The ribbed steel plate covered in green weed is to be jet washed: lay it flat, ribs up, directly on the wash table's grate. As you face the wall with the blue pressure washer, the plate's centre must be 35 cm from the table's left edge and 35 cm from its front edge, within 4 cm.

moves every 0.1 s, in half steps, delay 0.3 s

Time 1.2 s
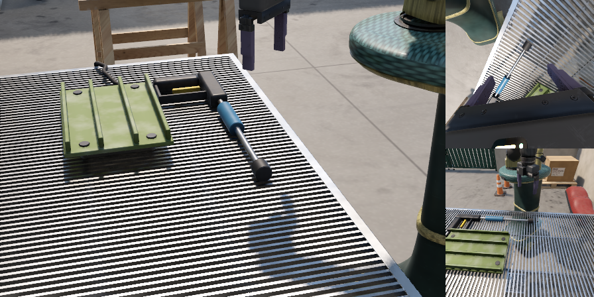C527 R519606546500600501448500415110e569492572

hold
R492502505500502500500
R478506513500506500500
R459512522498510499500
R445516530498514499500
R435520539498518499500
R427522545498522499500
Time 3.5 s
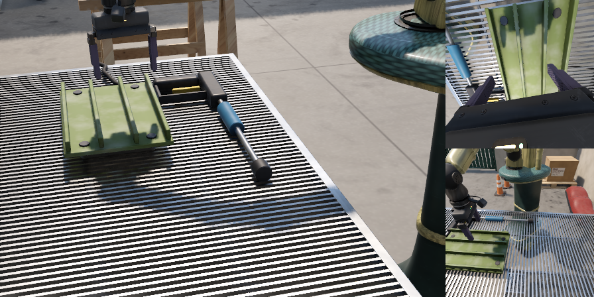C527 R444629589503600493405501469110e517544589

R479506511
R491502504500502500500
hold
hold
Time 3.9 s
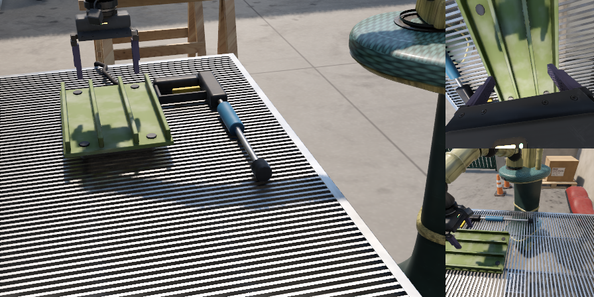C527 R437631593502600492403500476110e512558594

R500502500
R501520498
R500540496
R500560493
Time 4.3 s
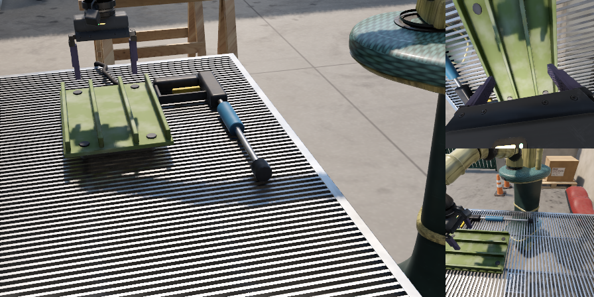C527 R436631593503600492403501476110e512559594

R500570493
R501566494
R501552494
R502534497
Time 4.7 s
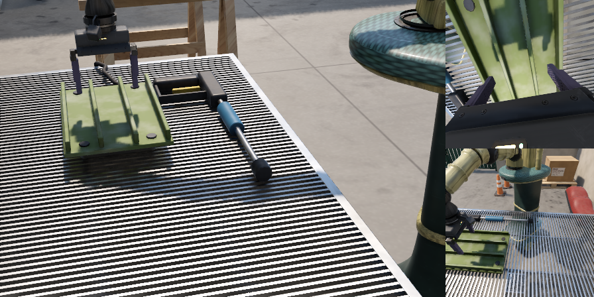C527 R436643592503600492403501476110e511566594

R501520498
R500508500
R500504500
hold
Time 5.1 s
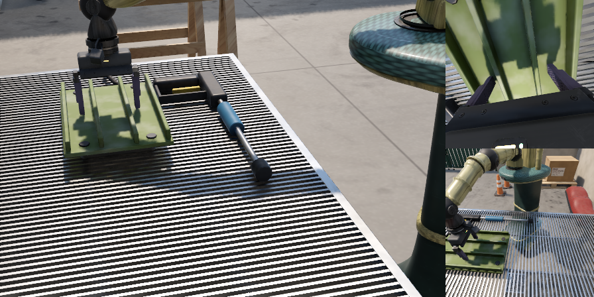C527 R437651591503600492403501476110e510571593

R500498500500500500460
R500498500500500500460
R500500500500500500460
R500500500500500500460
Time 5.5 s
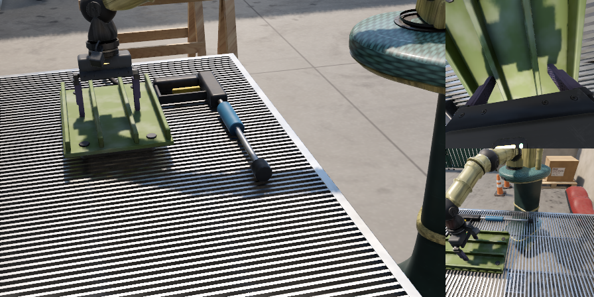C527 R437652591503600492403501476098e510571593

R500500500500500500490
R500500500500500500490
R501494498500500500490
R501486498
R501472498
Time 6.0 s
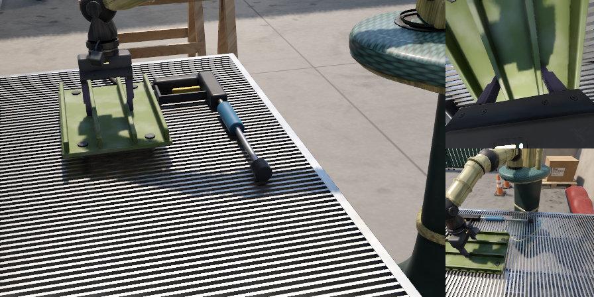C527 R437652591503600492403501476080e510571593

R503454499
R500448500499500502500
R500448500
R500462500
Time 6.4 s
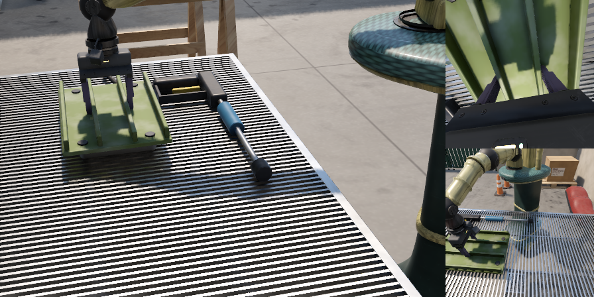C527 R437648591503600492403501476080e511568593

R500478500
hold
hold
hold
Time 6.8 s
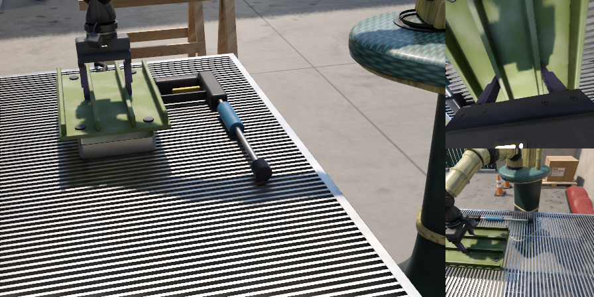C527 R437642591503600492403501476080e511564593

hold
hold
R503488499
hold
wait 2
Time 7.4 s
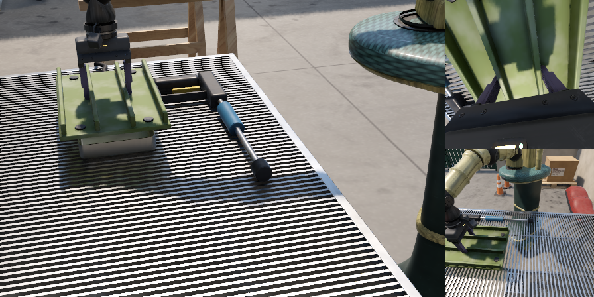C527 R437642591503600492403501476080e511564593

R508490486
R514488469
R521482449
R523482437
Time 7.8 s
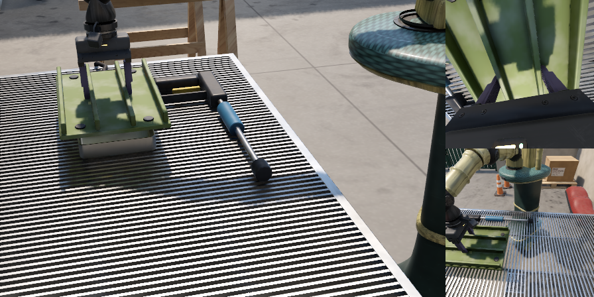C527 R437642590503600492403501476080e512562592

R528482426
R534484415
R535486405
R536486400
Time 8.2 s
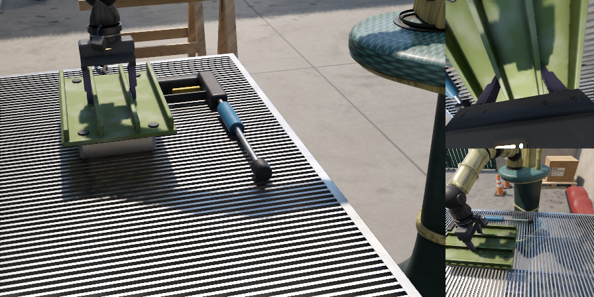C527 R442640577502600492403500477080e514554584

R536490400
R536492403
R537492401
R537494399
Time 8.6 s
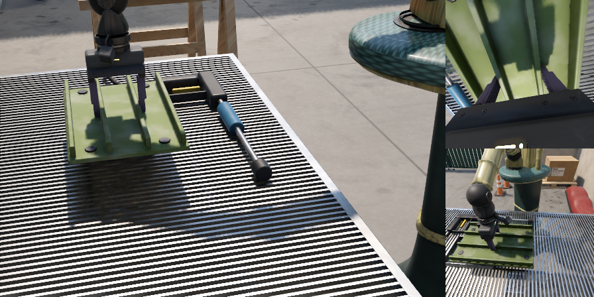C527 R449639556502600492403500477080e519548571

R538496400
R537496399
R536494400
R537496399
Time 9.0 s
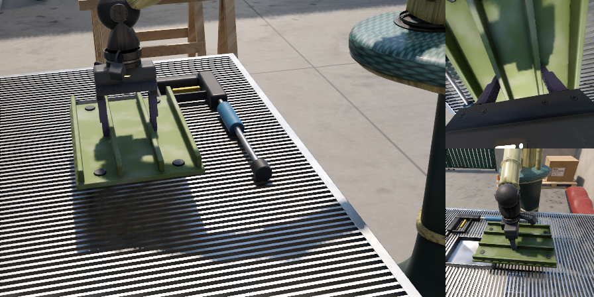C527 R457640535502600492403501477080e524546559

R537498399
R536496400
R536496400
R534502404
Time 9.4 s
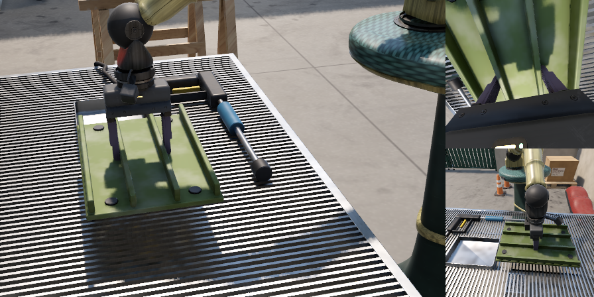C527 R465641513503600492403501477080e529549547

R529522412
R522544432
R514558460
R508556482
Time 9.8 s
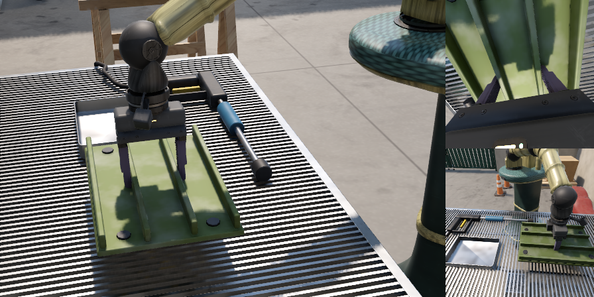C527 R472644492502600492403501477080e533559537

R502546497
R499534502
R499520502
R499508502
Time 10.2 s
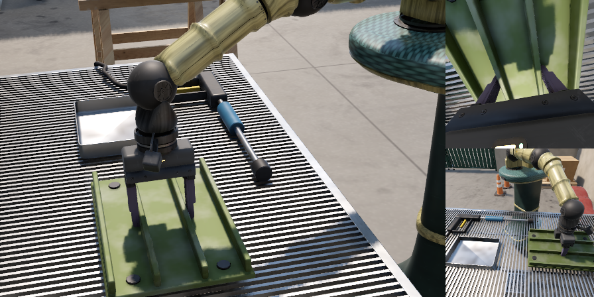C527 R474657486503600492403501476080e533572534

R502498501
hold
hold
R502504501500500500530
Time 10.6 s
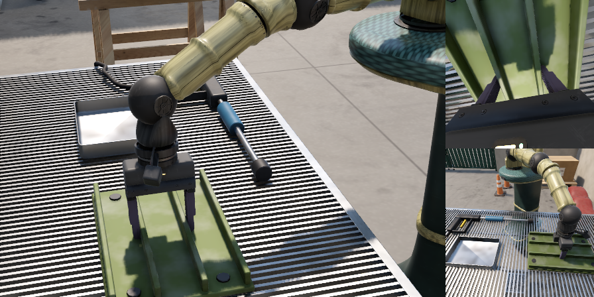C527 R474661486503600492403501476080e533575534

hold
hold
hold
R500500500
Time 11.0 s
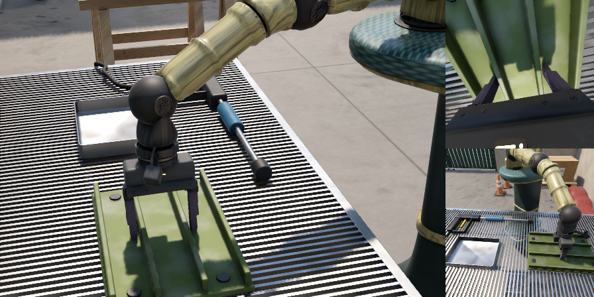C527 R474661486502600492403501476110e533575534

R500484500
R502462501
R505434503
R509420508
R515418514
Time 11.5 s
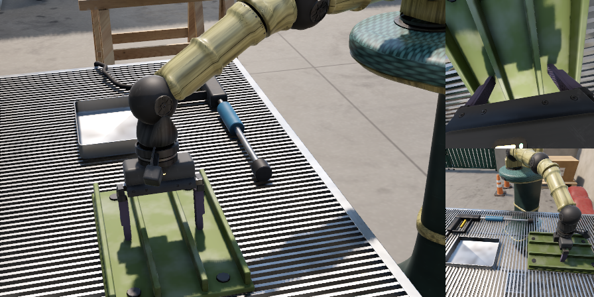C527 R474659486503600492403501476110e533572534

R524424519
R527436518
R521452515
R511476509
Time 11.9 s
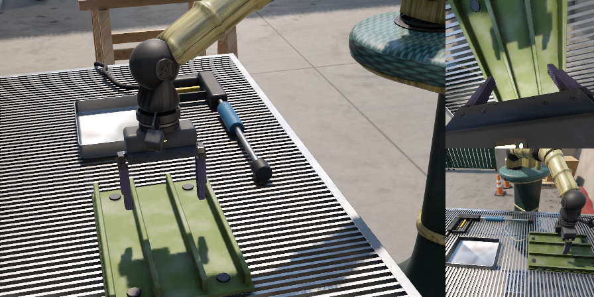C527 R477642488502600492403500476110e537553535

hold
hold
R500498500
hold
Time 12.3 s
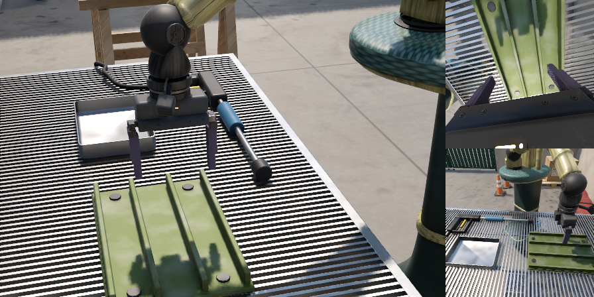C527 R480634491502600492403500476110e539545536

hold
R500500500
hold
R499500502
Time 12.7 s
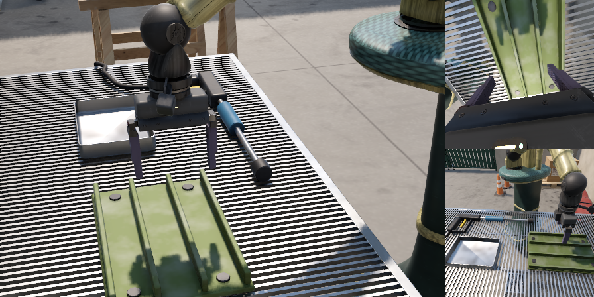C527 R480634491503600492403501476110e539545536

hold
hold
hold
hold
hold
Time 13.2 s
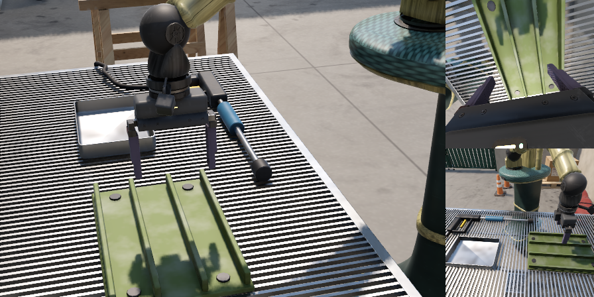C527 R480634491503600492403501476110e539545536

hold
hold
hold
hold
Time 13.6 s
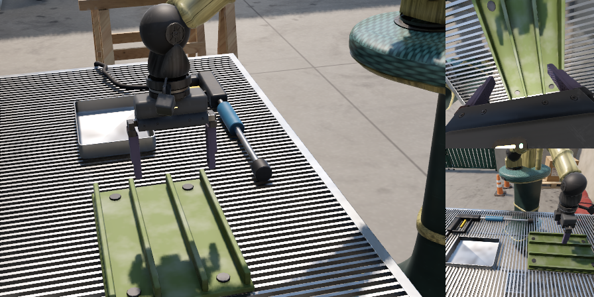C527 R480634491503600492403501476110e539545536

hold
hold
hold
hold
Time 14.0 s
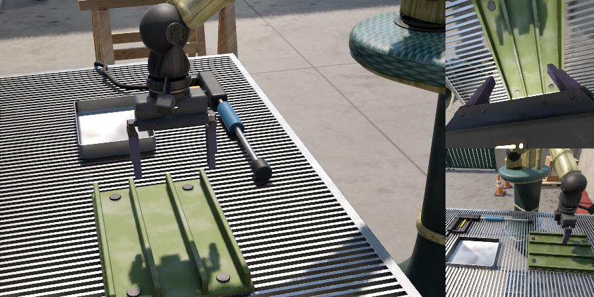C527 R480634491503600492403501476110e539545536

done
